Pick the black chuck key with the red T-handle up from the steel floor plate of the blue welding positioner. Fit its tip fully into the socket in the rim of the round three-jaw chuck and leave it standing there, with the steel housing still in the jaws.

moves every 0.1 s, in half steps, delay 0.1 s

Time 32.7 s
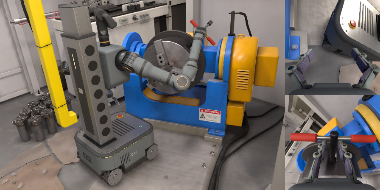C526 R583612682519531593564568464046e542655575 L421751716542565437451458424106e348660714

R477476421485514506500
R472458417485516506500
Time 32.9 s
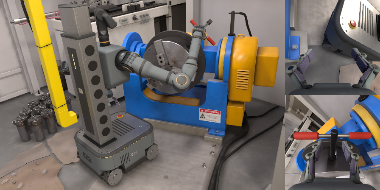C526 R582611678522534591562568460061e541652572 L421751716542565437450458424106e348660714

R472440417485518506500
R477428418488518504500
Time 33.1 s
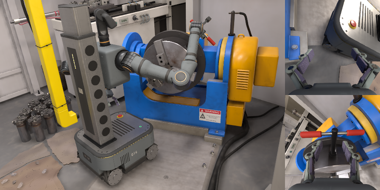C526 R579604670527541587557566451061e541642564 L421751716542565437450458424106e348660714

R484426424491516501500
R489434428493512500500
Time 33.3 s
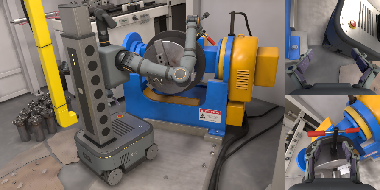C526 R576599667530544585554565447061e542641565 L421751716542565437450458424106e348660714

R494448439496508498500
R501462446
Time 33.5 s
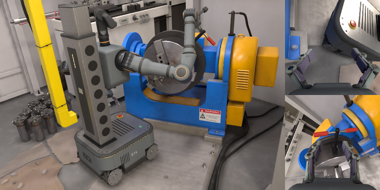C526 R573590661532547582551564443061e545638571 L421751716542565437450458424106e348660714

R506482457
hold
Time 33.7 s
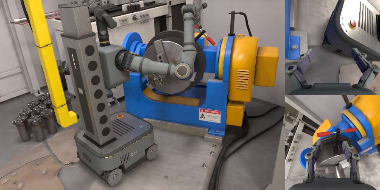C526 R573586658533547582551564442061e546636572 L421751716542565437450458424106e348660714

hold
hold
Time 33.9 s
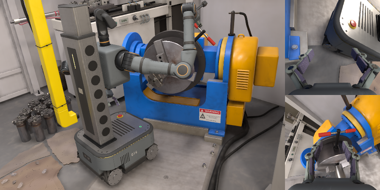C526 R572585658533547582551564442061e546636572 L421751716542565437450458424106e348660714

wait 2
R511514478
R514516478
hold
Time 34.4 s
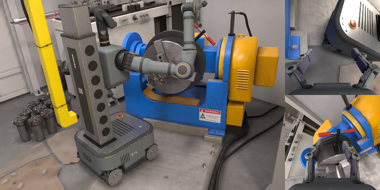C526 R572585658533547582551564442061e546636572 L421751716542565437450458424106e348660714

hold
hold
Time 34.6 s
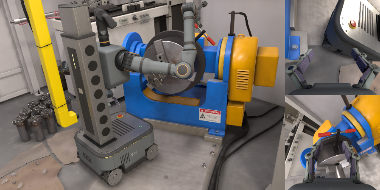C526 R573585658533547582551564442061e546636572 L421751716542565437450458424106e348660714

hold
hold
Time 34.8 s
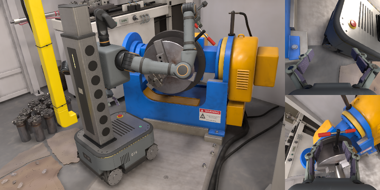C526 R573585658533547582551564442061e546636572 L421751716542565437450458424106e348660714

hold
hold
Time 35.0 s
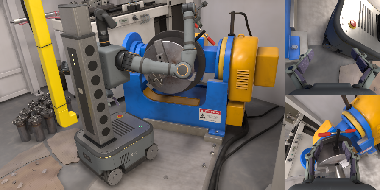C526 R573585658533547582551564442061e546636572 L421751716542565437450458424106e348660714

hold
hold
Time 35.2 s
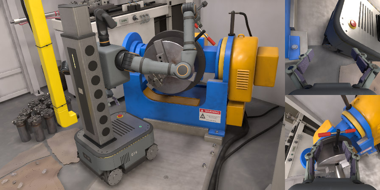C526 R573585658533547582551564442061e546636572 L421751716542565437450458424106e348660714

done
